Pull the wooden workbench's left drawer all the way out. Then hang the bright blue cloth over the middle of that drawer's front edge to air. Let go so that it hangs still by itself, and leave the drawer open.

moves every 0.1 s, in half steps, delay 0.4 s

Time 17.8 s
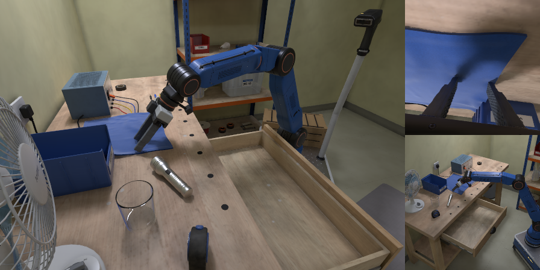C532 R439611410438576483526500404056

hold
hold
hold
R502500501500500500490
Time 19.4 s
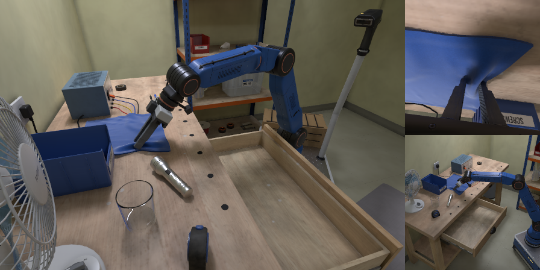C532 R439611409438576483526500404023

hold
R504500502500500500497
hold
R502500501500500500494
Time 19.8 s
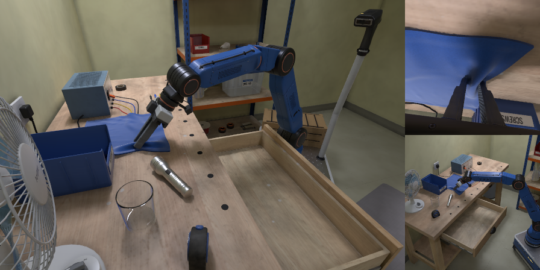C532 R439611409438576482527500404014

R502500501501500498494
hold
hold
hold
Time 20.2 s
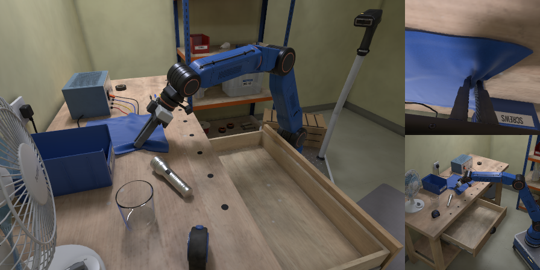C532 R439611410437576482527500404009

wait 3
R503482499499500506500
R502462496496500514500
R500440496494500519500
R496432494494500524500
R491432491494500524500
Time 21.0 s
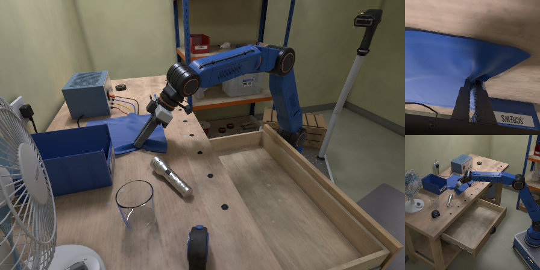C532 R439610409437575482527500404009

R488434492494500524500
R484436493493500525500
R486436492493500525500
R488446492494500519500
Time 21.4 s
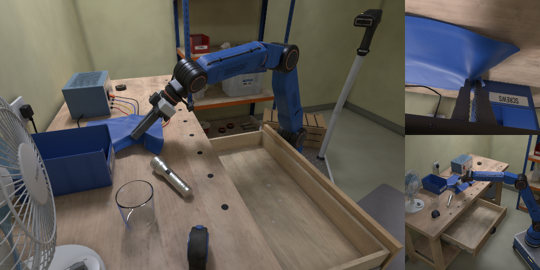C532 R438600408427566480527500404009

R492458494495500515500
R495476496
hold
R502492501499500502500
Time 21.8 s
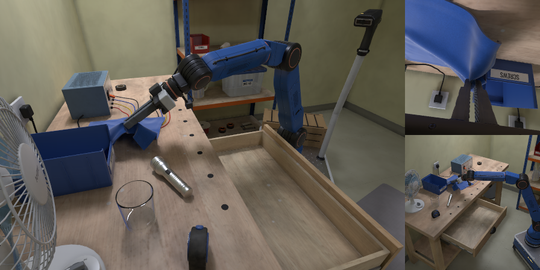C532 R434586406417551477527500404008

hold
R504494502
hold
hold
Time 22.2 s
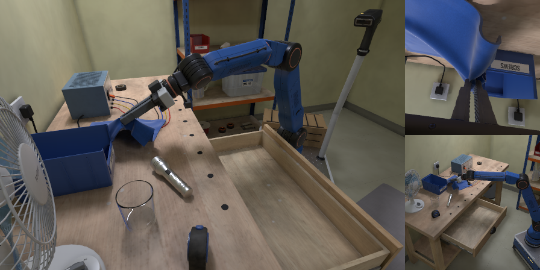C532 R434584405415548477527500404008

hold
hold
hold
hold
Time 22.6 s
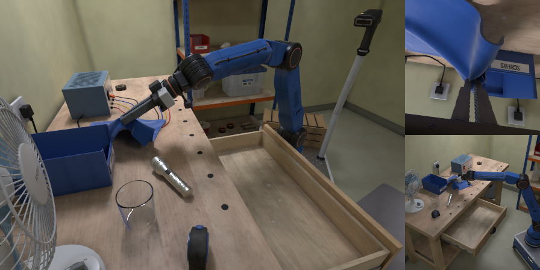C532 R434584405415547476527500404008

R501496503
R495504511501500498500
R487516518502500496500
R479526523501500494500
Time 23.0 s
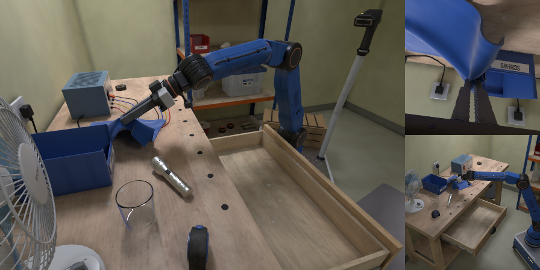C532 R434584405415547476527500404008

R476532524501500492500
R476532524503500493500
R480530520503500493500
R484528515501500494500
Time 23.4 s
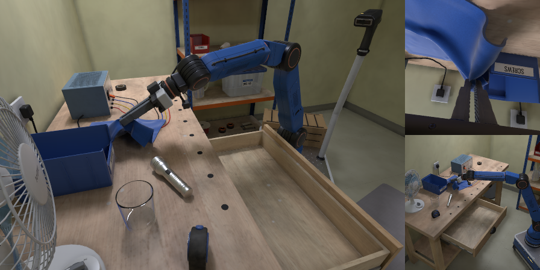C532 R431588408416550477527500404008

R485524513501500494500
R486522511502500495500
R487520509502500496531
R493512506
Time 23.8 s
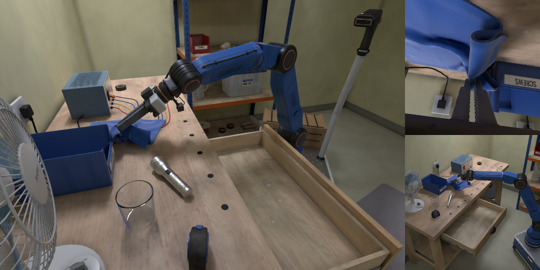C532 R426596412419555477527500404008

hold
hold
hold
hold
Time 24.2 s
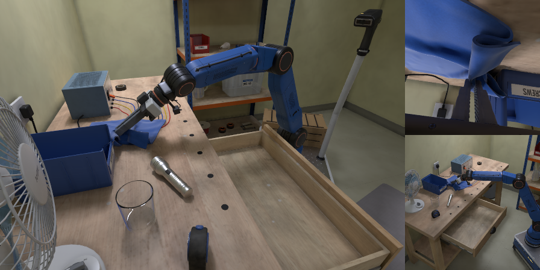C532 R423601414421557478527500404008

hold
hold
R505492502500500500503
R516480503
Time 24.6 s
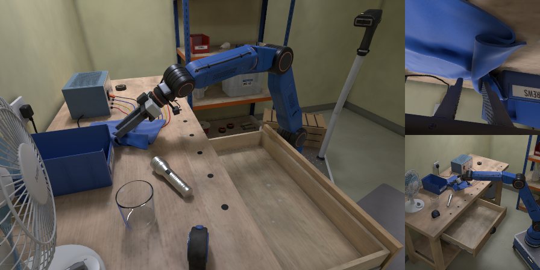C532 R423600414421557478527500404039

R530464507500500500506
R545450512
R553442513504498502508
R549446509514492504500
R536460503523486508506
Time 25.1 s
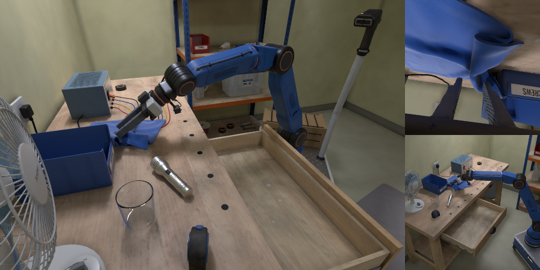C532 R425598414421557478527500404049

R519476497528484511500
R511482494530482511506
R508488493532482512500
R508488493532482512507
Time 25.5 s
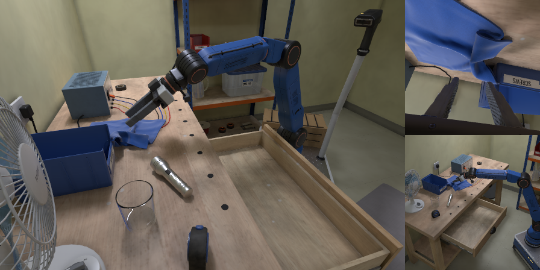C532 R435588416420556479532510406062

R509488491532480512500
R506488492532480512506
R506486492531482514500
R506488492529482513506
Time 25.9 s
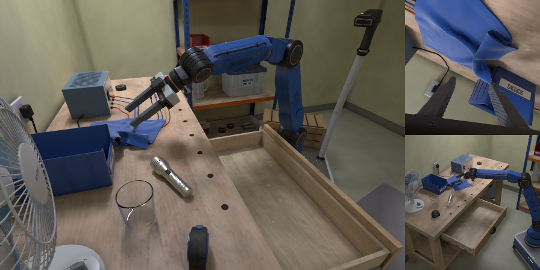C532 R437586414418554481542534416075

R508488493530482511500
R508488493530482511507
R507488490532480512500
R505488489532480512506
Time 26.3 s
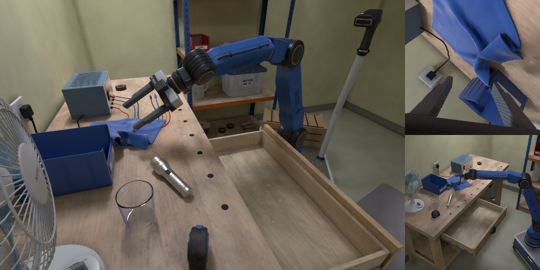C532 R437584412416551481549556433087

R506488487532482512500
R508486488529482513506
R507484490529480513500
R507486490532480512507
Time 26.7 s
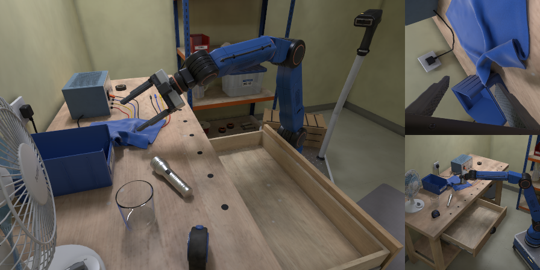C532 R438583410415549481552573455100

R508490488532482512500
R508490488530482511506
R507488490530482511500
R506488492529482513506
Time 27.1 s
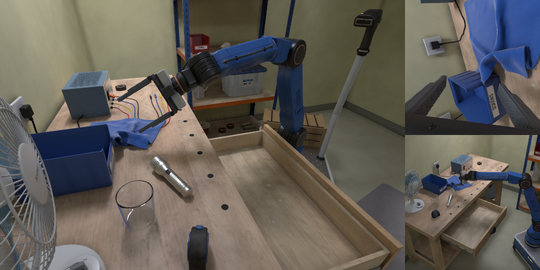C532 R439581407413545480549585481113

R506488492529482513500
R506488492528482511500
R505488494523486508500
R503490497515490507500
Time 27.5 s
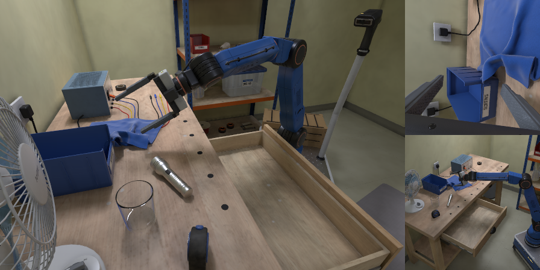C532 R440580405412543478542590507125

R503492499
hold
R504494502500500500500
R504496502
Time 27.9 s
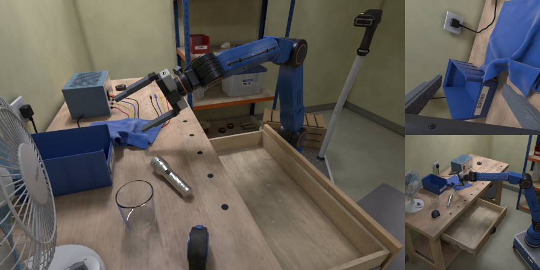C532 R441579403412541476535590525125

R502498501
R490508498
R478518495500500500497
R466530489500500500507
R460534486499500502505
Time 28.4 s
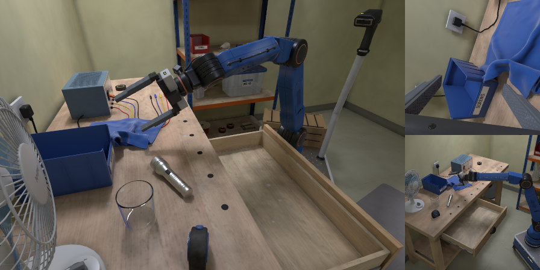C532 R441579403412541476534590527125

R463532485
R466520487500500500490
R467512490500500500496
R464510492
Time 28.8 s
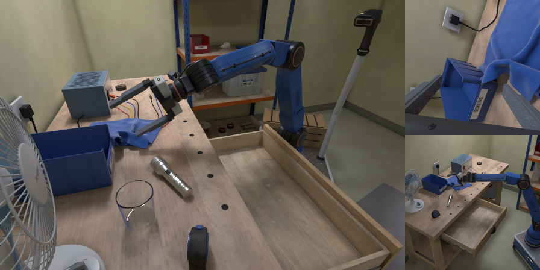C532 R434585401412541476534590527125

R466506493
R468502492499500502496
R470498493
R471498496500500500490
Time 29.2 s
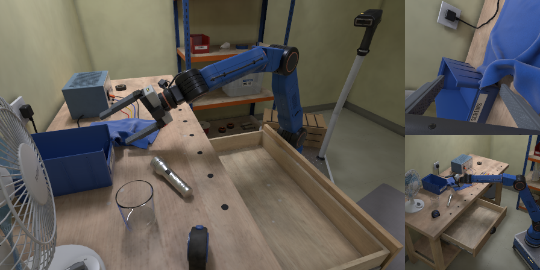C532 R426590398412541476534590528115

R472496494
R475498493
R486496496
hold
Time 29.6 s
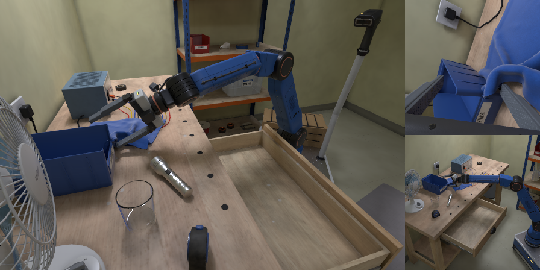C532 R420591397412541476534590527118

hold
hold
hold
hold
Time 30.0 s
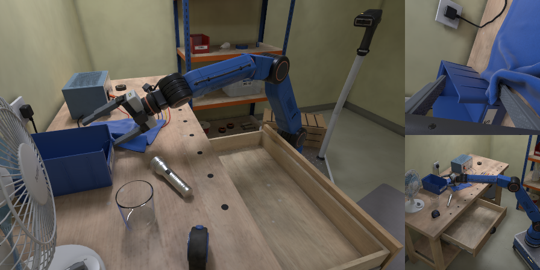C532 R415592395412541476535590527108

hold
R504498500499500502488
R504500500499500502480
R503496497500500500500
R501490498500500500472
R499488497
R500488500500500500489
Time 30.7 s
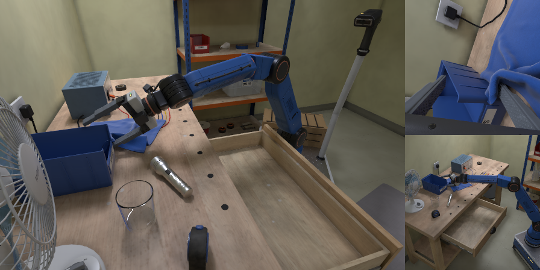C532 R416592395412541476534590527108

R499488497
R498490499500500500490
R498488499
R498488499498500499490
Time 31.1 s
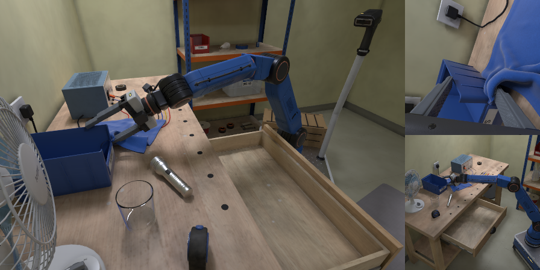C532 R415591395412540476534590528076

R498486499
R498490499499502497491
R500488500
R500490500500500500490
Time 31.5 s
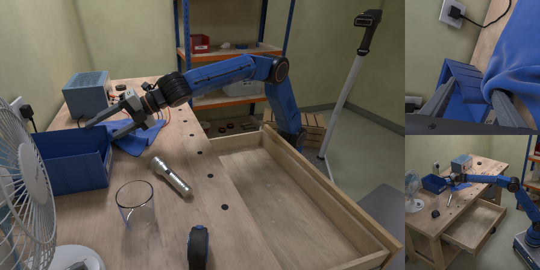C532 R414589394412540475533590528061

R500488500
R498492499
hold
hold
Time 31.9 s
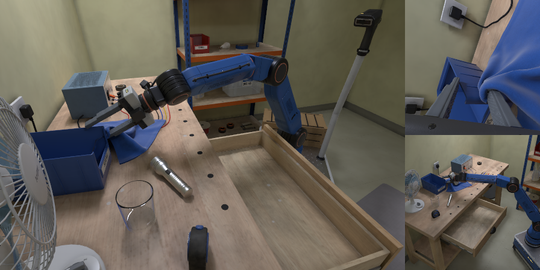C532 R414587394412540475534590527047

hold
hold
hold
hold
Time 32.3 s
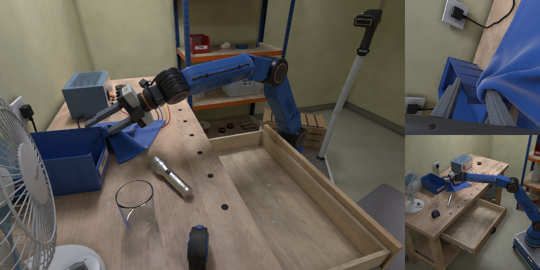C532 R413587394412541476534590528045

R501492503
hold
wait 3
R502490505500500500492
R502486510500500500484
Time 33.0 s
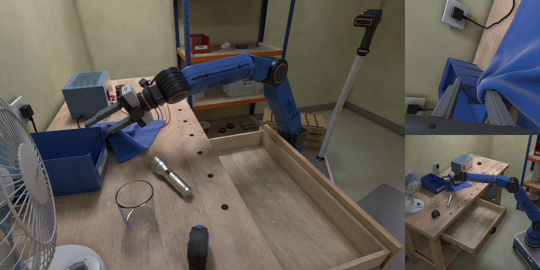C532 R413587394412541476534590528045

R501484512
R500486509500500500476
R501488507
R501494507500500500490
R500492509
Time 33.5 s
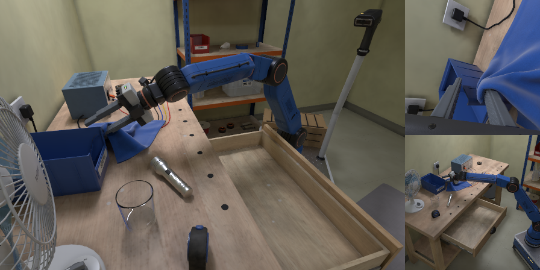C532 R413585395412541476534590528045

R500498509501500498493
R503490508500500500494
hold
hold
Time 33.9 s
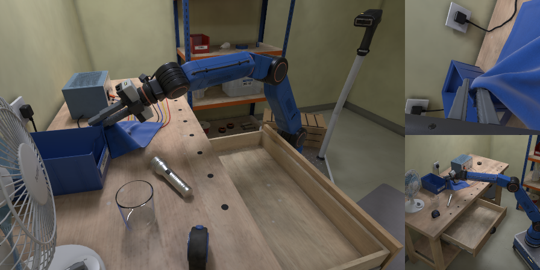C532 R413584396412541475534590527013

R502494501
hold
hold
hold
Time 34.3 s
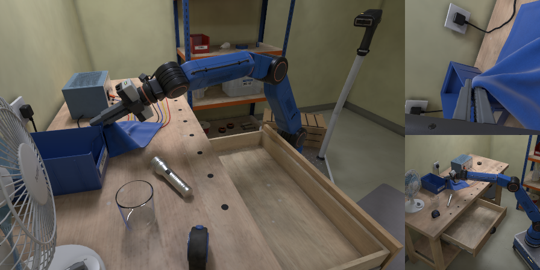C532 R413584397412541475534590527006

R505478502
R509462504
R513452506
R515452507497500501500
R516446509497502503500
R517440510493502506500
R521436507491502505500
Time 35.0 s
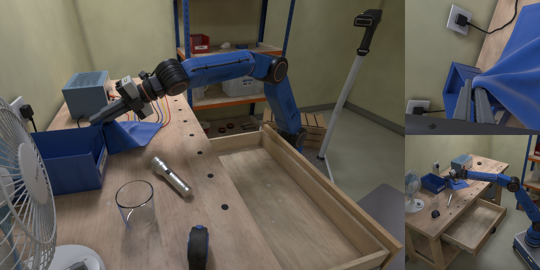C532 R414579398412541475534590527006

R525430509489504504500
R531426510489504504500
R535426514488504503500
R541428516489504500500
